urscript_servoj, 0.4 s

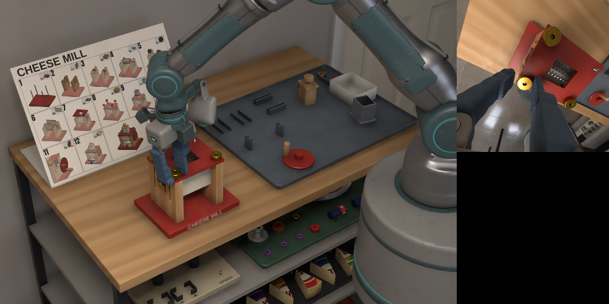R joints -51 36 99 -7 49 -141, 392 416 154, 2 -11 -99, 28 -95 11, 34. Torso joints 269. Base. Camera -759 1073 1165, 67 -46 -59, -56 -83 1
servoj([-0.8937, 0.6321, 1.7232, -0.1145, 0.8572, -2.4541])
rq_move(159)
set_torso([0.269])
set_base([0.000, 0.000, 0.0000])

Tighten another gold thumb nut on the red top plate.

servoj([-0.9017, 0.6224, 1.7401, -0.1406, 0.8169, -2.7113])
set_base([0.000, 0.000, -0.0001])
